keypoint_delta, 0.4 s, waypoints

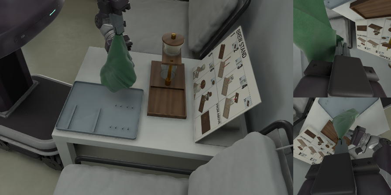R -60 502 755, 17 98 -1, -78 14 61, 2. L -21 666 760, 49 34 -80, 85 0 53, 5. Base. Camera 844, 5 74 67, 100 -6 0

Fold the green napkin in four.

R500500500497501503504499498 L500500500495500497505500503
